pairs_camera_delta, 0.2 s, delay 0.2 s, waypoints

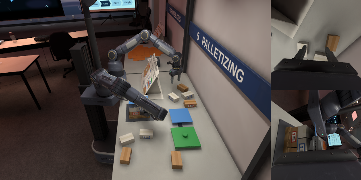R 22 99 1207, -61 -22 76, -7 -94 -33, 1. L 352 -81 1465, 7 82 56, 85 -35 40, 66. Base. Camera 919, -7 -82 -57

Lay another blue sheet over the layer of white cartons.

R: position x=+0 y=+1 z=+1 rotation rx=+0.0 ry=-0.2 rz=-0.2 grip=+40 | L: position x=-1 y=+0 z=+0 | base forward=+0 left=+0 turn_left=+0.0
